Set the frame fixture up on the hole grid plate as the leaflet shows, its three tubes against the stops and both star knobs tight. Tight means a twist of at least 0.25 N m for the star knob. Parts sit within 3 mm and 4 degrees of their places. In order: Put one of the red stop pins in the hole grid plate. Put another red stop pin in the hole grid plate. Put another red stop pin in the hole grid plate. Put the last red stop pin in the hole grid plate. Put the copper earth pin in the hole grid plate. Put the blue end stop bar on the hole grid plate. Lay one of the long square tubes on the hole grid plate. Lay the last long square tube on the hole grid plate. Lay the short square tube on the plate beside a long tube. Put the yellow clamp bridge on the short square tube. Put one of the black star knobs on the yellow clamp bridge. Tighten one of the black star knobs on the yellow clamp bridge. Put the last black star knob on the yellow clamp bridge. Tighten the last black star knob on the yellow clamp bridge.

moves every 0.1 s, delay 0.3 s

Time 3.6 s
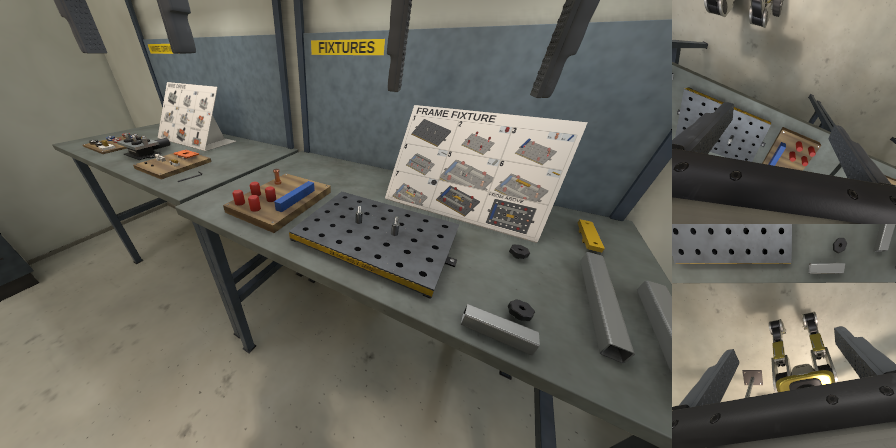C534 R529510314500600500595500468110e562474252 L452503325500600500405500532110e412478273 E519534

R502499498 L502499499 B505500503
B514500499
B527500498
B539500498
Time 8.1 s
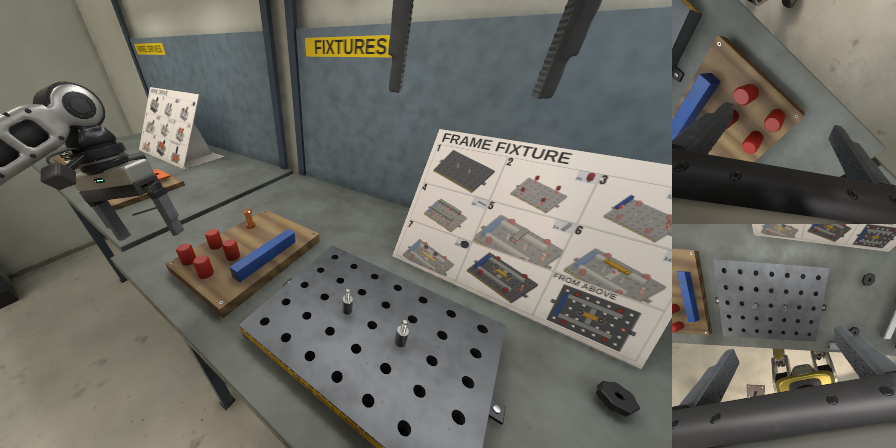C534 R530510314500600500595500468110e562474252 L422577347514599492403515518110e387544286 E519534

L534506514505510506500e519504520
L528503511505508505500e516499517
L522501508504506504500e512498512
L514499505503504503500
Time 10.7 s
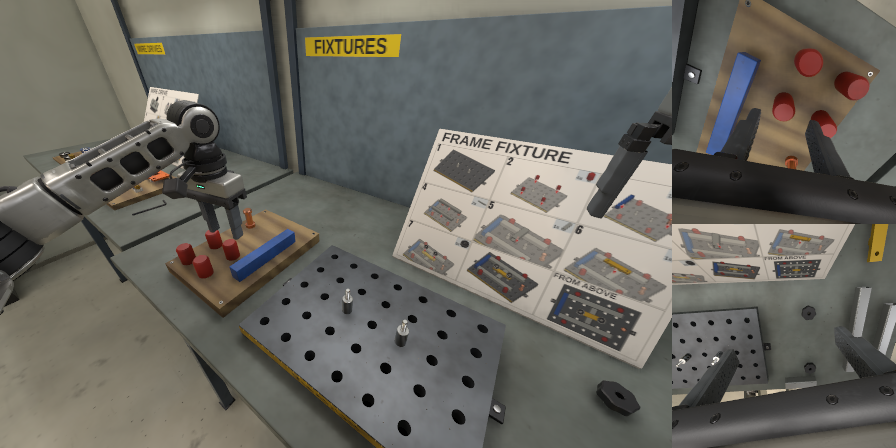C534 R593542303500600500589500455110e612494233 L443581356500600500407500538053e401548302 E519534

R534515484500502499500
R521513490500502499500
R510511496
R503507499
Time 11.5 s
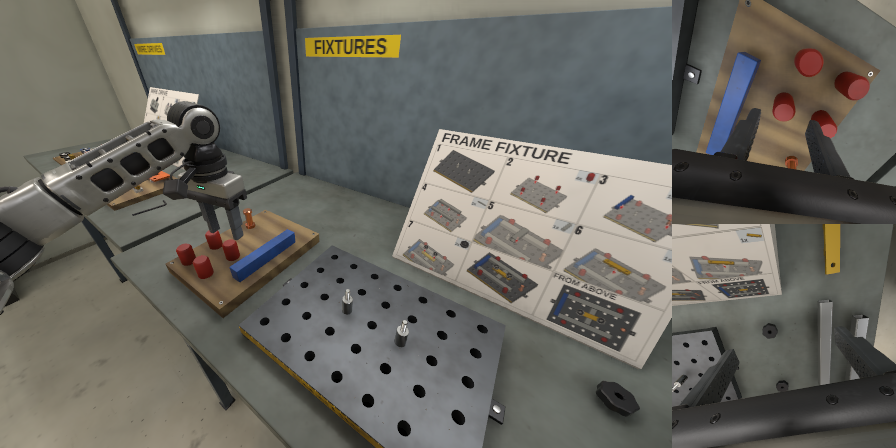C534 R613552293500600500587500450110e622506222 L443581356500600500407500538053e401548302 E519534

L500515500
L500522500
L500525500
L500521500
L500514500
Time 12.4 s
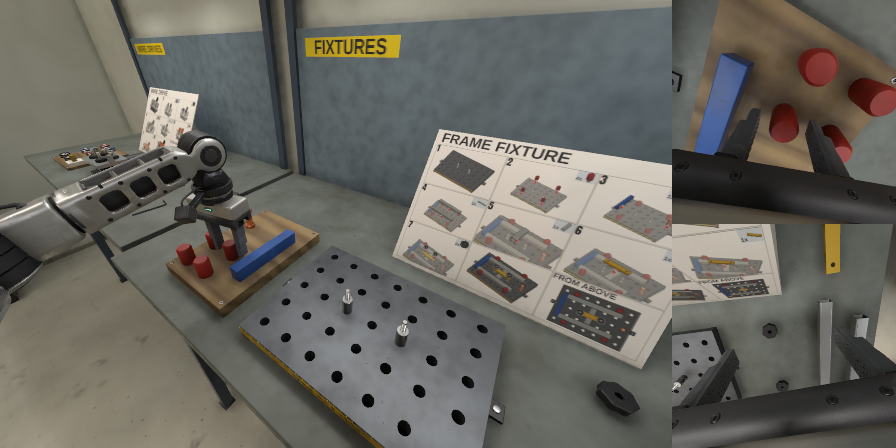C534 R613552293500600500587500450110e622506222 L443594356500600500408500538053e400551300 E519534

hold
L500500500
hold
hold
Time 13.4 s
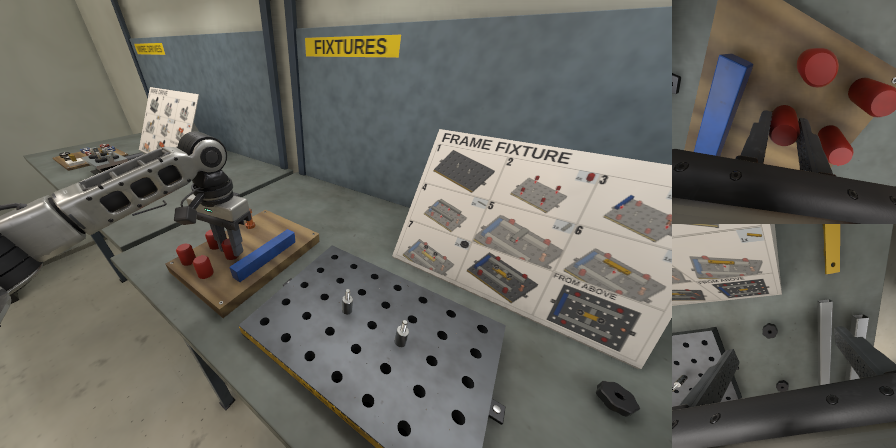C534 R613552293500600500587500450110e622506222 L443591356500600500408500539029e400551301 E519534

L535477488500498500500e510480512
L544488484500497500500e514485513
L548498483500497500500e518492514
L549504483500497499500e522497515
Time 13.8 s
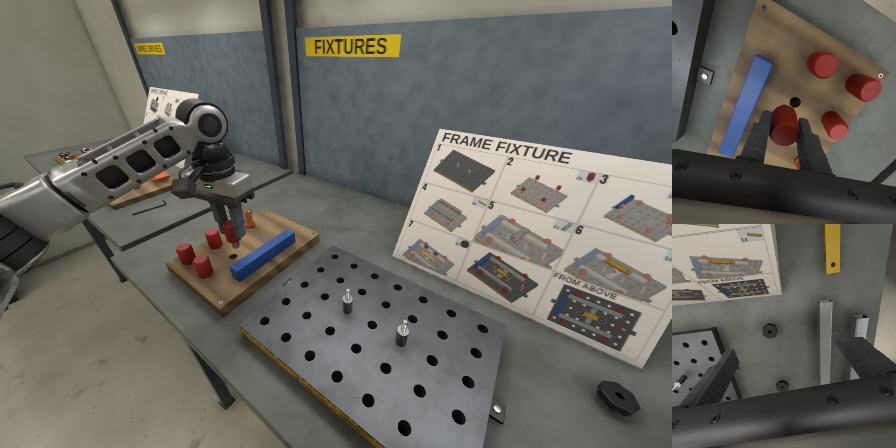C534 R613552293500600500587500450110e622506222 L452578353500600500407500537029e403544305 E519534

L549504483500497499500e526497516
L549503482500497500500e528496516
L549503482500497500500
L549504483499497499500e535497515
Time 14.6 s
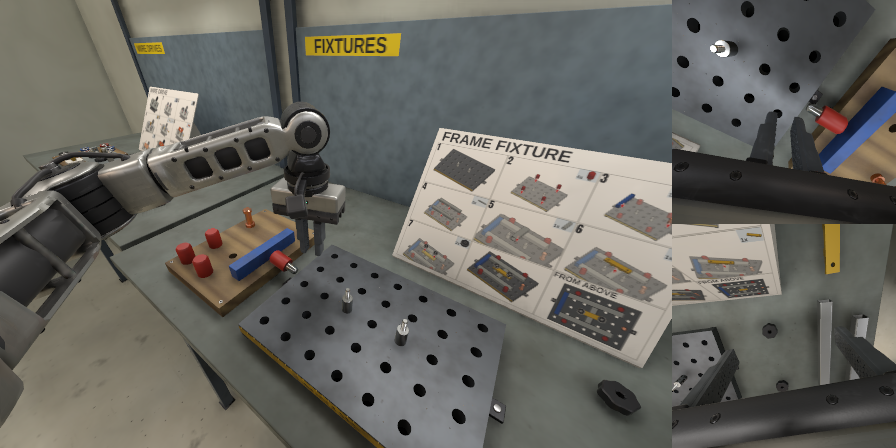C534 R613552293500600500587500450110e622506222 L495580338500600500404500528018e427540318 E519534

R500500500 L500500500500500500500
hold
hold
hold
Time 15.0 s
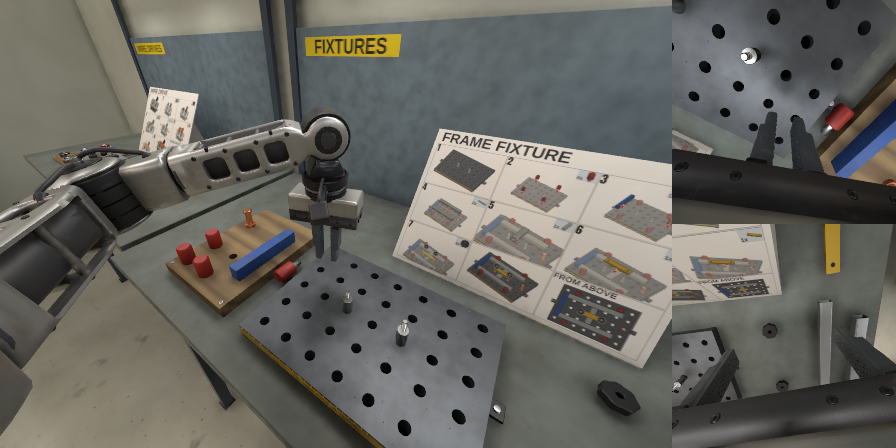C534 R613552293500600500587500450110e622506222 L497580338500600500404500528018e429540319 E519534

L495502502500494500506
L491504504500487500514
L489504505500483500500
L489504506500482500508
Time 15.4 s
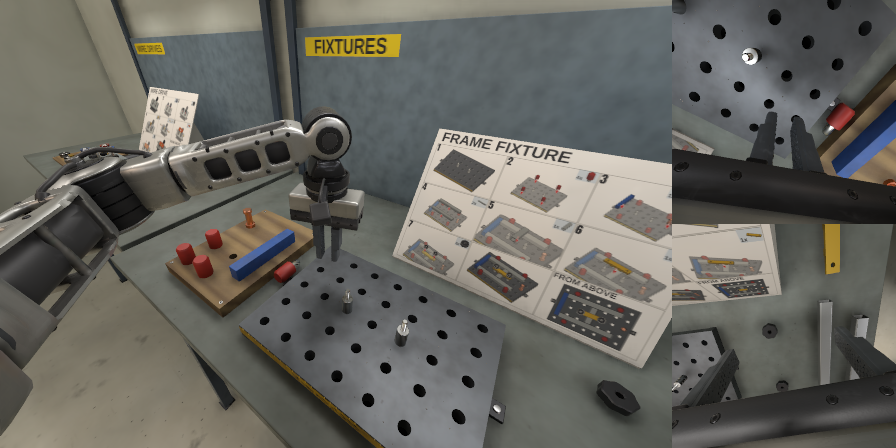C534 R613552293500600500587500450110e622506222 L496581338500600500403500524022e428540319 E519534

L489505506500481500500
L488505506500481500507
L488505506500482500500
L488505506500482500508
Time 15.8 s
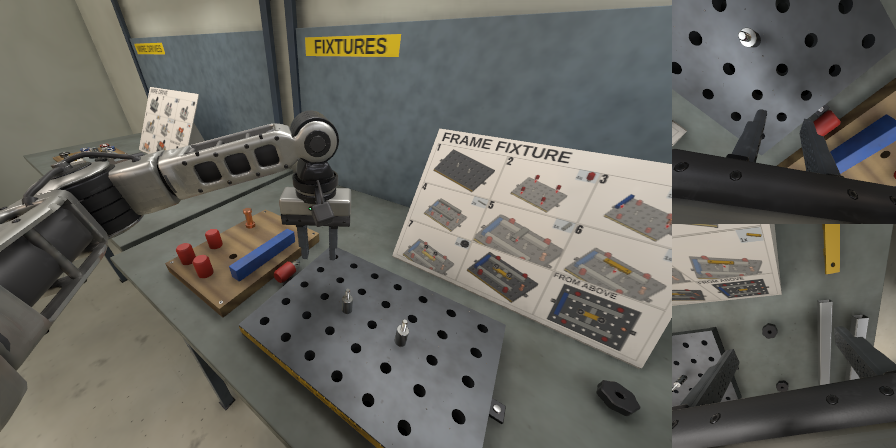C534 R613552293500600500587500450110e622506222 L492583340500600500400500497040e425541317 E519534

L489505506500481500500
L489505506500481500508
L488505506500482500500
L488504506500482500508e491499496
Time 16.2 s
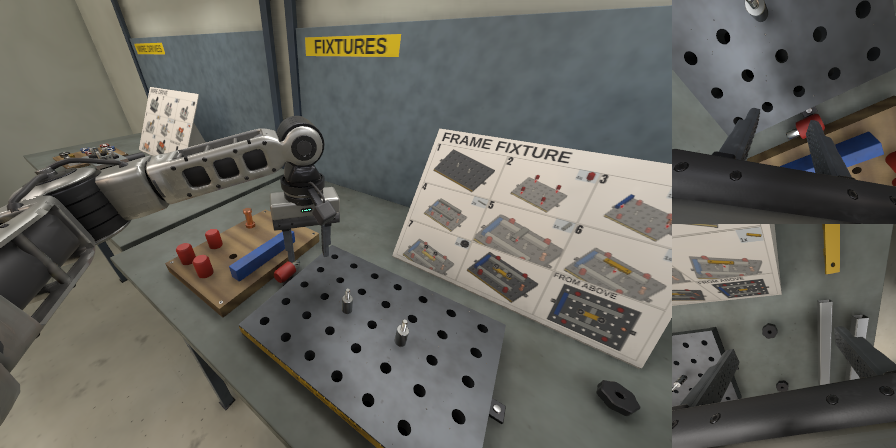C534 R613552293500600500587500450110e622506222 L486585343500600500405500469055e421542316 E519534

L488504506500481500500e491498496
L489505505500481500508
L489505505500482500500
L489504506500482500506
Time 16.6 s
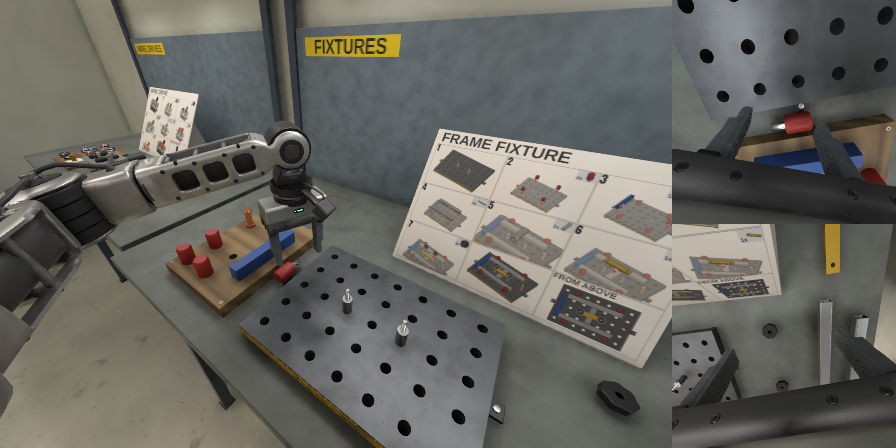C534 R613552293500600500587500450110e622506222 L481587346500600500420500440079e417542314 E519534

L489504505500484501500
L491504504500486501500
L495503503501492500500
hold
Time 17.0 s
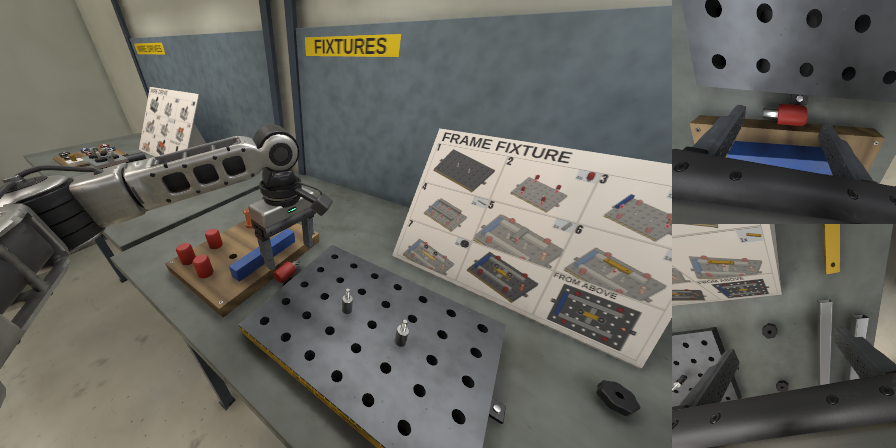C534 R613552293500600500587500450110e622506222 L476589348500600499436500424085e414543312 E519534

L500500500500500500500
hold
L500501500
L500507500
L500515500
L500521501
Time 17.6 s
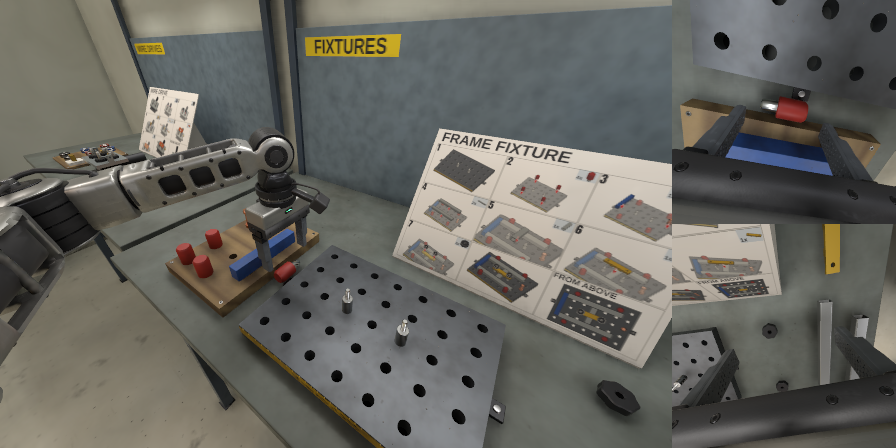C534 R613552293500600500587500450110e622506222 L475589349500600500441500419085e413544312 E519534

L499524501500499500500
L500520500
L500514500
L500507500
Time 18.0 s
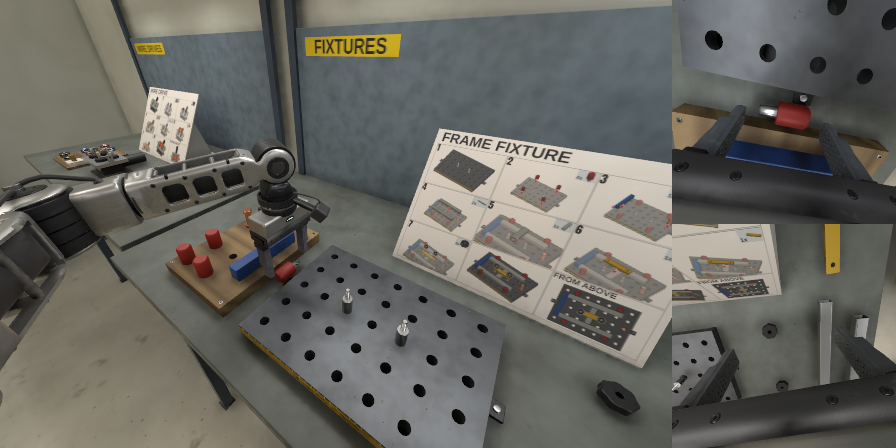C534 R613552293500600500587500450110e622506222 L475597349500600500441500419085e413547311 E519534

hold
hold
L500500500500500500465
hold
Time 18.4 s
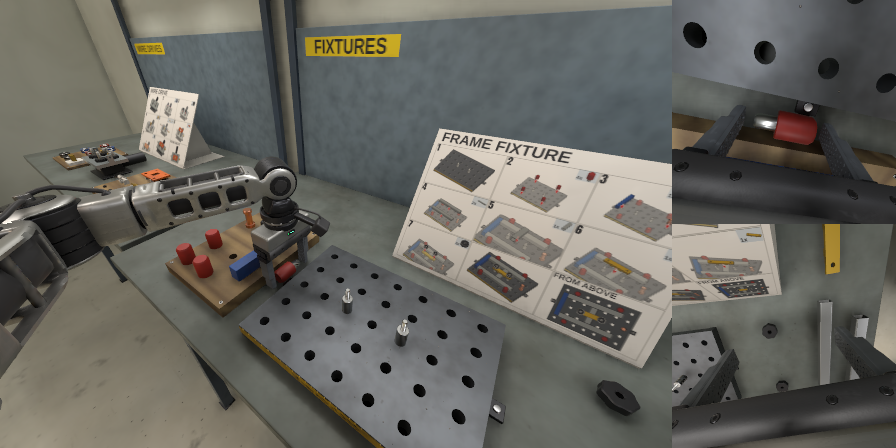C534 R613552293500600500587500450110e622506222 L475602349500600500442500419085e413549311 E519534

hold
hold
hold
hold
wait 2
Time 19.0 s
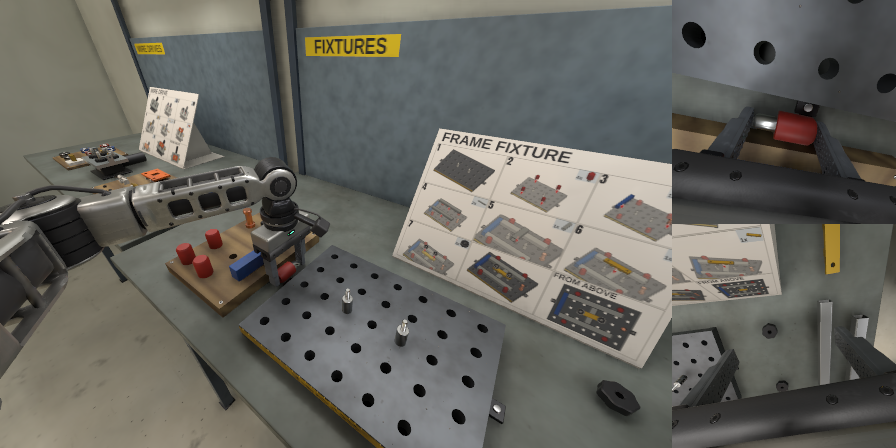C534 R613552293500600500587500450110e622506222 L475602349500600500442500419062e413549311 E519534

L500493500
L500485500
L500477500
L502473498500502500500e502487503
L511476493500507500500
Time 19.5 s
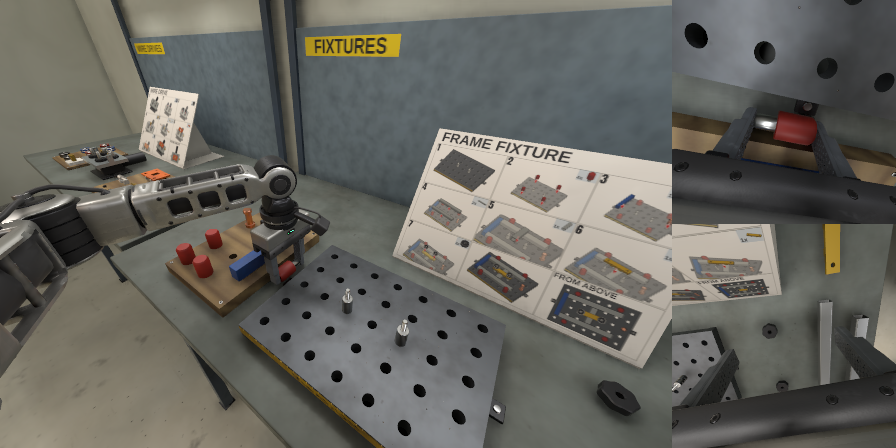C534 R613552293500600500587500450110e622506222 L475599349500600500442500419062e413548311 E519534

L520483488500512500500
L525491484500515500500
L527497483500516500500
L528501482500516500500
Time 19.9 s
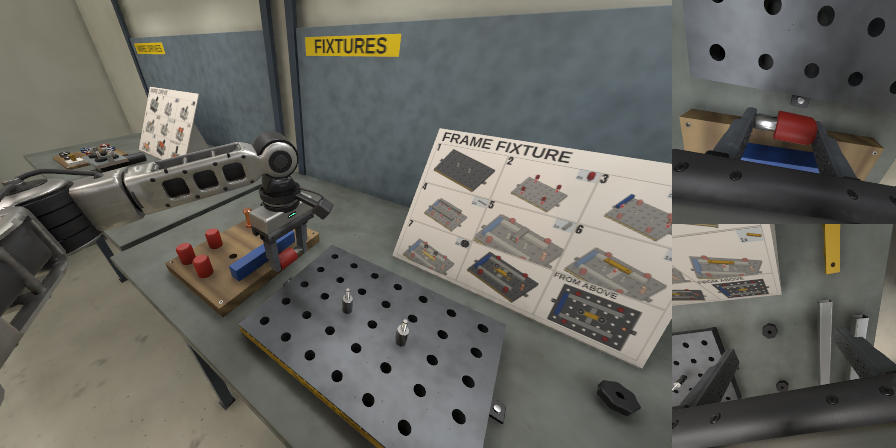C534 R613552293500600500587500450110e622506222 L479589346500600500434500425062e416544313 E519534

L527503482500516500500
L519508487499512500500
L510514493499506500500
L504513498
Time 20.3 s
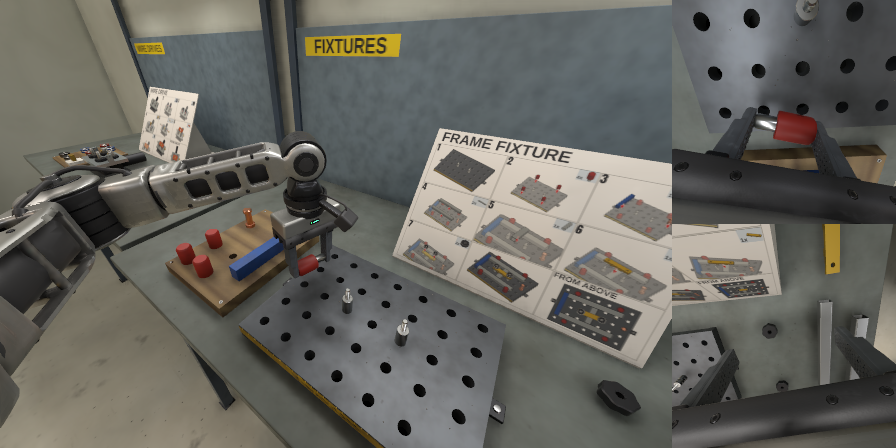C534 R613552293500600500587500450110e622506222 L491589338500600500418500443062e423544316 E519534

L501507499
L500502500
hold
hold
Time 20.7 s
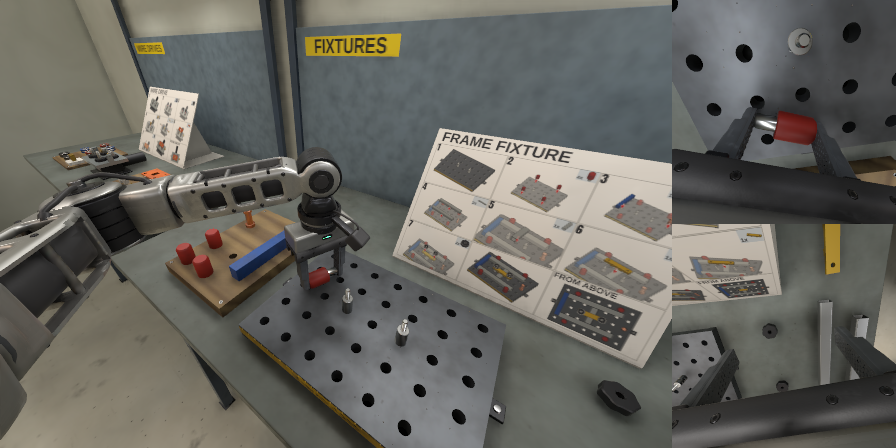C534 R613552293500600500587500450110e622506222 L494594336500600499415500448062e425547317 E519534

L500500500500501500516
hold
hold
hold
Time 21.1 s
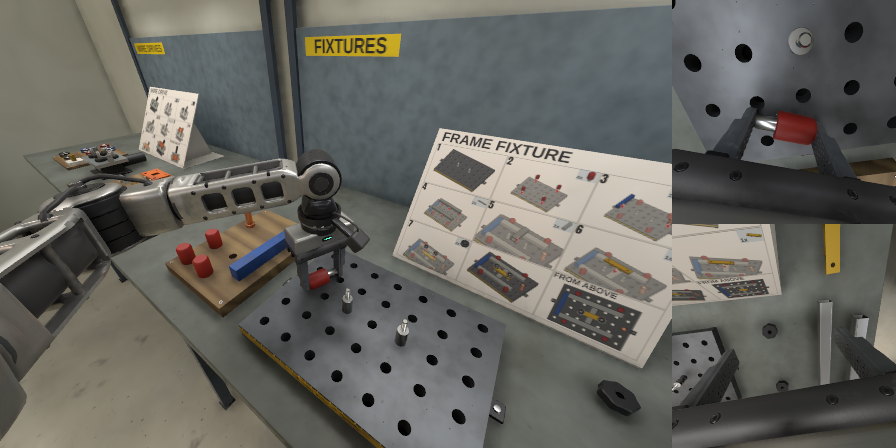C534 R613552293500600500587500450110e622506222 L494595337500600500415500448063e425547317 E519534

L500496500
L500489500
L500481500
L499475499501501499500e499486501
L499477499502505498500
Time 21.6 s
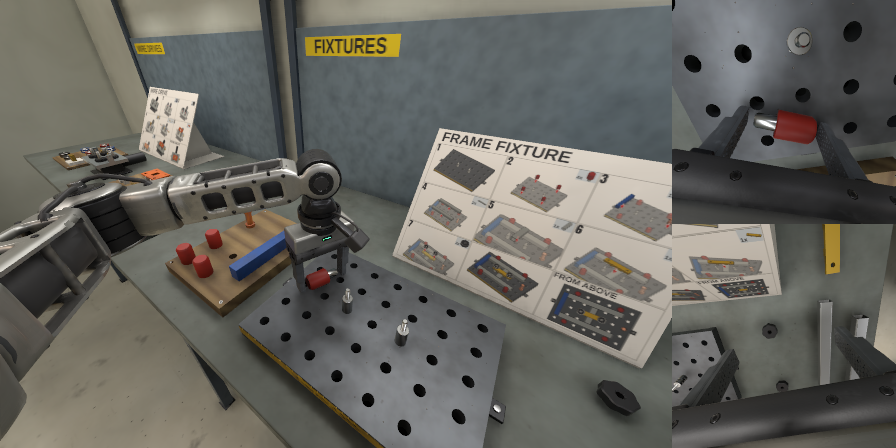C534 R613552293500600500587500450110e622506222 L494592337500600500414500448078e425546317 E519534

L497487499503510496500
L496496498504514495496
L496500497505516494500
L497500497505516494500
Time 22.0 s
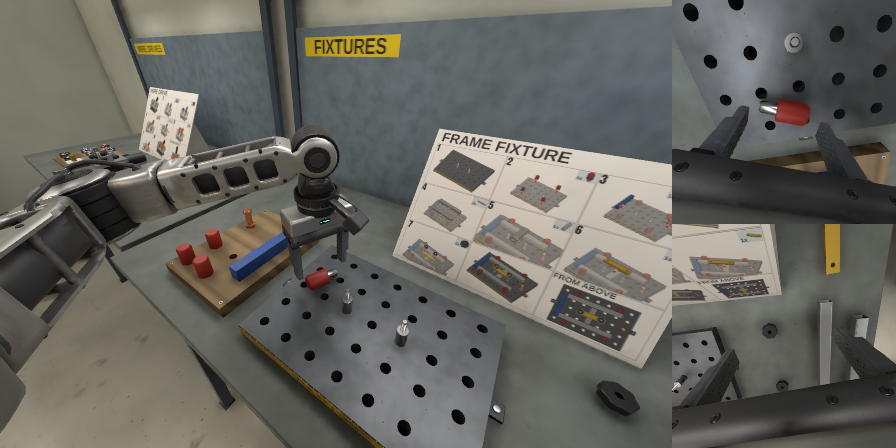C534 R613552293500600500587500450110e622506222 L494584336502600502412503453078e423542317 E519534

L496500498506515494500
L496500498506515495496
L496500497506516495500
L496499498507516495500
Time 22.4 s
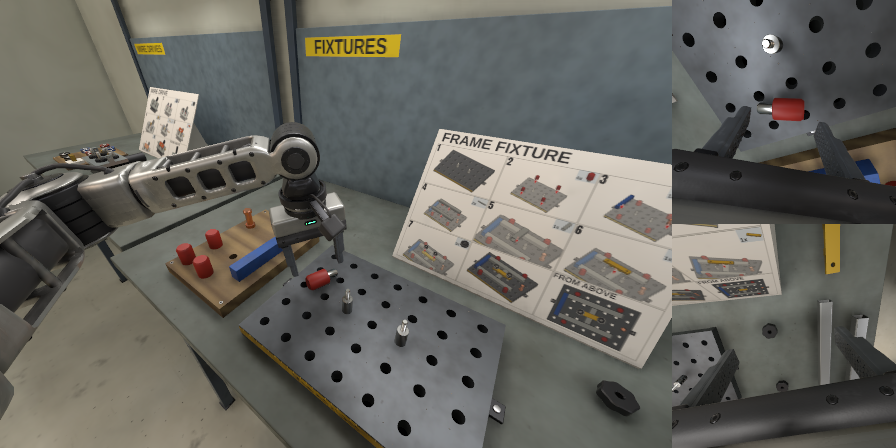C534 R613552293500600500587500450110e622506222 L492584335512599508404514475074e416543313 E519534

L496499498508515495500
L496499497508515496496
L496499498508515496500
L496500498508514496500
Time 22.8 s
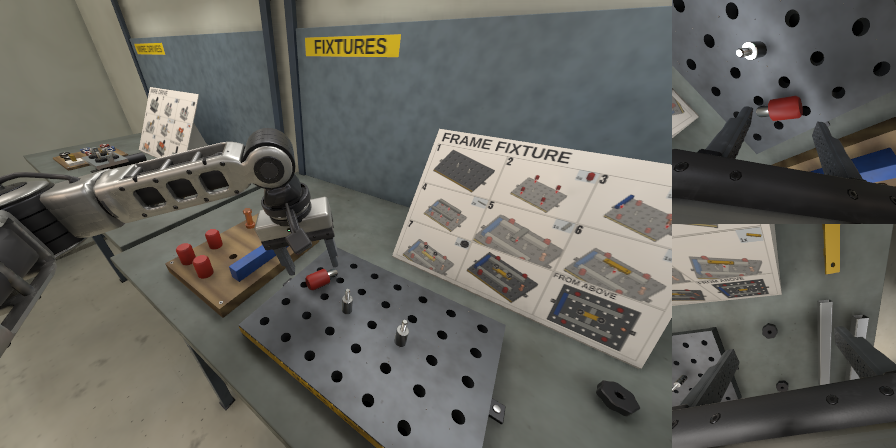C534 R613552293500600500587500450110e622506222 L490584334524596515403523504070e408544309 E519534

L496500497509514496500
L496499497509514497496
L496499498510514497500
L496499498510514497500
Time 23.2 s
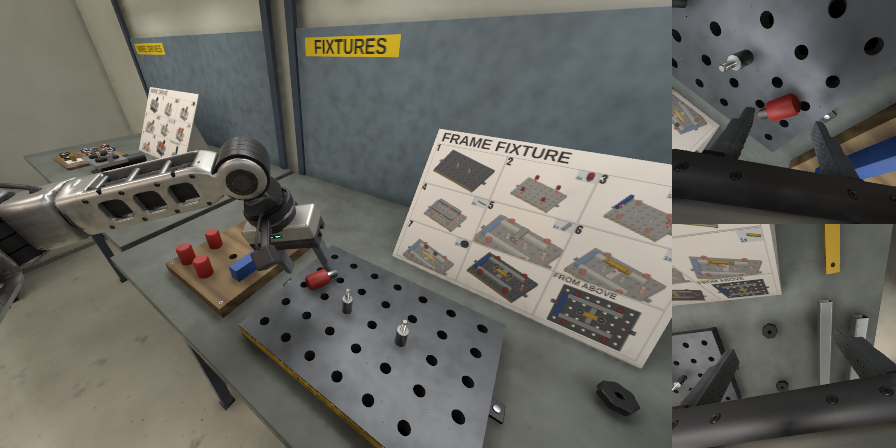C534 R613552293500600500587500450110e622506222 L489583333532593520407527525066e401545303 E519534

L496499497510514497500
L496499497511514498496
L496499497511514498500
L496499498511513498500
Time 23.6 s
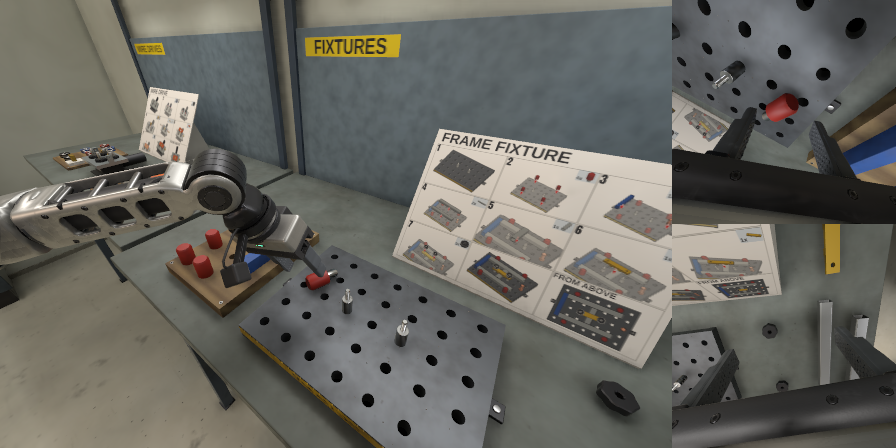C534 R613552293500600500587500450110e622506222 L487583332541587526416525549062e395544297 E519534

L496498498512513498500
L496499497512512498496
L496499497512512498500
L496499497512511499500
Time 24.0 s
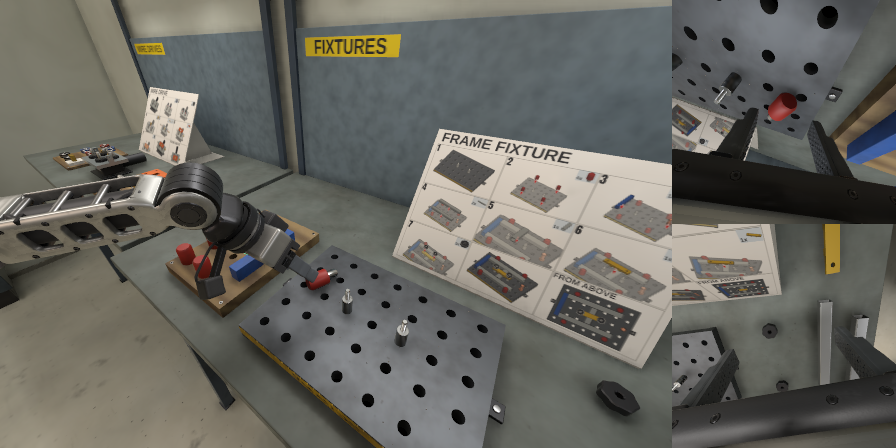C534 R613552293500600500587500450110e622506222 L485582331549581531429517568058e389543290 E519534

L496499498511510499500
L497499498508507499500
hold
L500500500
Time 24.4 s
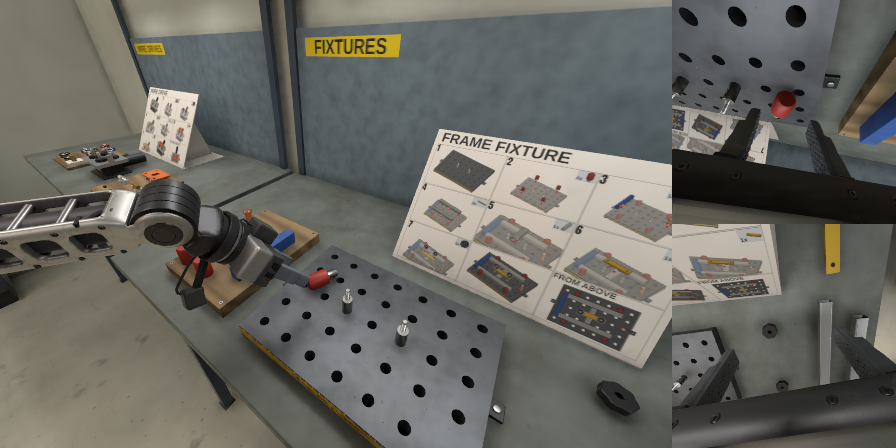C534 R613552293500600500587500450110e622506222 L483582330557574536443504582054e384541283 E519534

hold
hold
L503504502500501500500
L507509505
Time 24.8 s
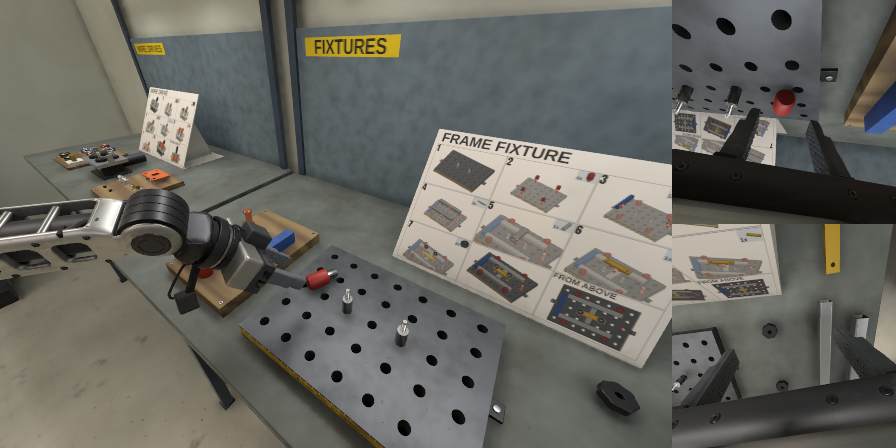C534 R613552293500600500587500450110e622506222 L483582329559571537446500584054e384540281 E519534

L511514507500501500500
L514516508
L515517509
L514516508
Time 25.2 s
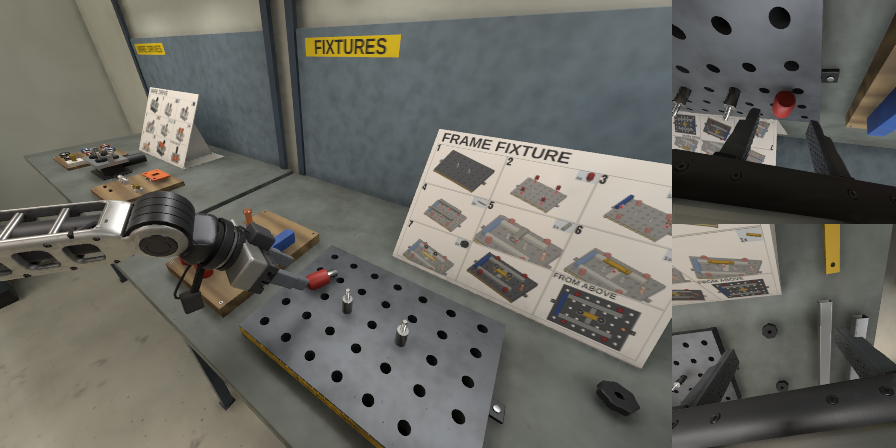C534 R613552293500600500587500450110e622506222 L485584331559572537447500585054e386543285 E519534

L510512506e509506511
L506508504e506503507
L503503502e502501503
hold
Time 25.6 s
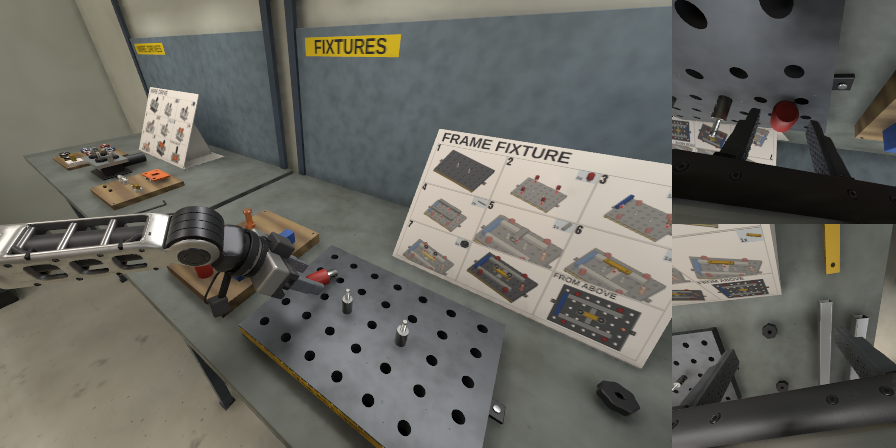C534 R613552293500600500587500450110e622506222 L491591334560572536448500585054e390547291 E519534

hold
L500500500500500501463
hold
hold
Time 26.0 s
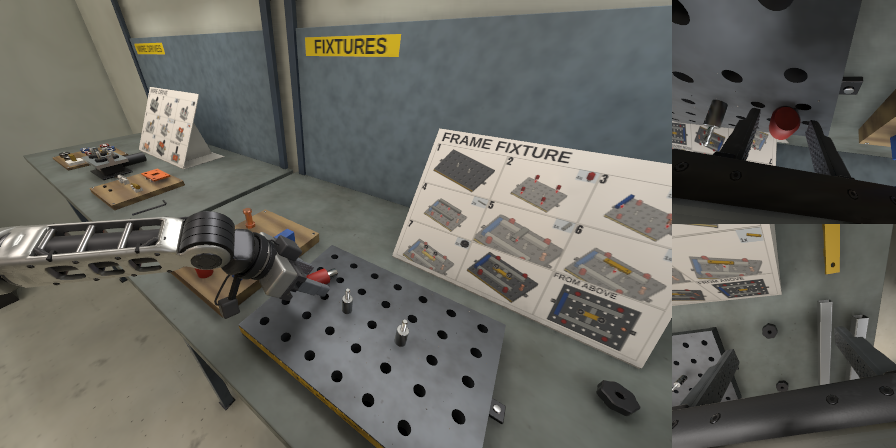C534 R613552293500600500587500450110e622506222 L492593335560571537448500585054e391547292 E519534

hold
hold
hold
L500492500
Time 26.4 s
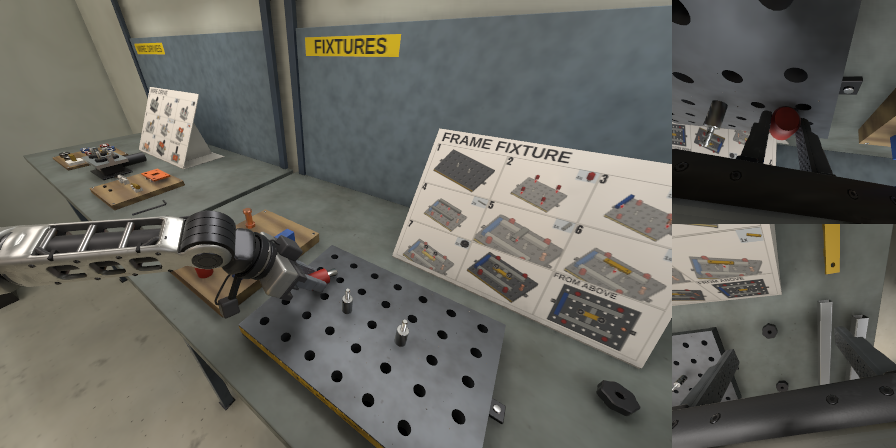C534 R613552293500600500587500450110e622506222 L492593335559572537448500585029e391547292 E519534

L500482500
L500470500
L500461499499500500500
L503455495497500502500
L506457490494499504500
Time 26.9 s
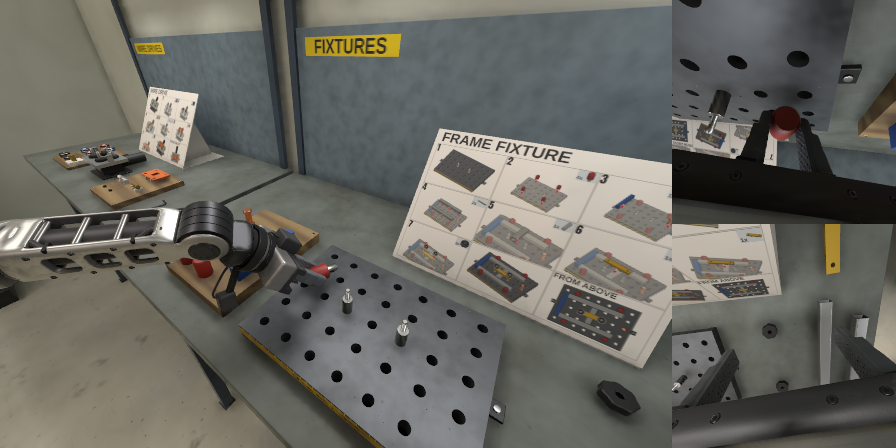C534 R613552293500600500587500450110e622506222 L492586335559572537448500585029e391545292 E519534

R500500500 L509471484490498508500
L511486480487498510500
L513497478487498511500
L512503477486498512500e531491525
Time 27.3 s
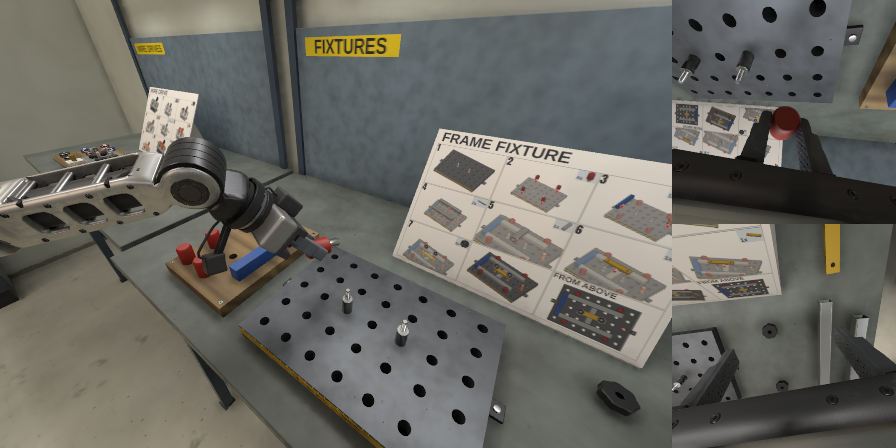C534 R613552293500600500587500450110e622506222 L495569330551581528446505584029e396541299 E519534

L512506477486497513500
L512506477487497513500
L512505477487497512500
L511505477487497512500
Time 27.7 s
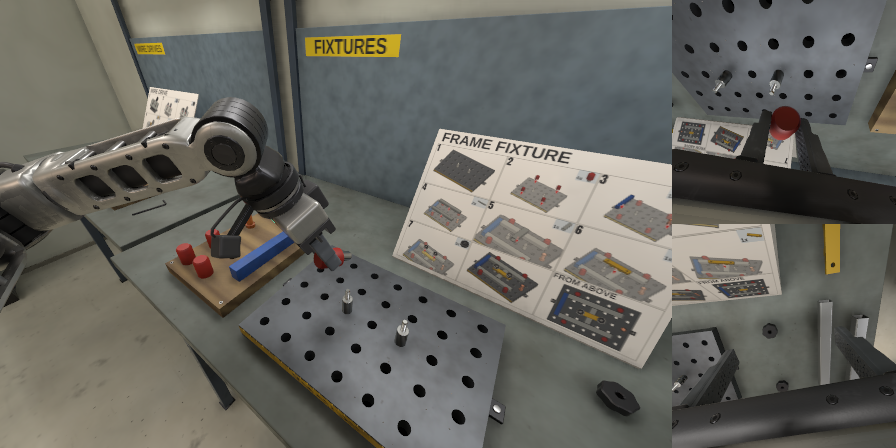C534 R613552293500600500587500450110e622506222 L499570321537592514442511580029e410538310 E519534

L511505477487497513500
L511504477487497513500
L512503477488497513500
L512504477488497513500
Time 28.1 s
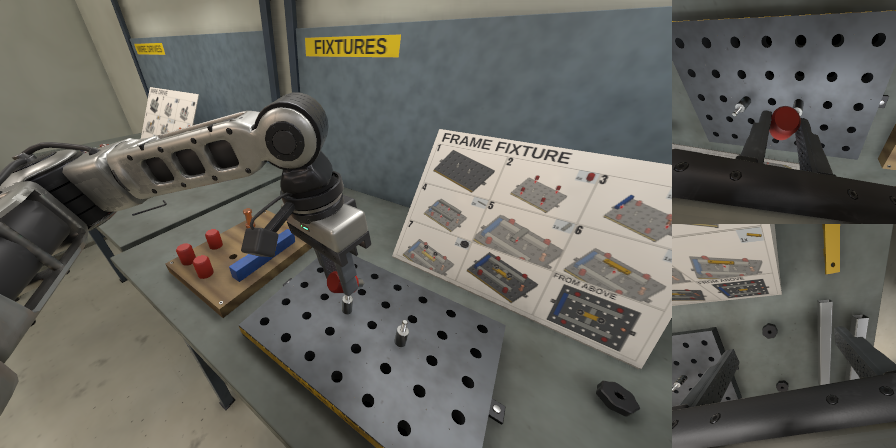C534 R613552293500600500587500450110e622506222 L505573310515599493435515574029e425537317 E519534

L512504477488497513500
Re500501500 L511503477488497513500e533498504
L511502477488497514500e531492502
Re500500500 L511502477489497514500e532491500
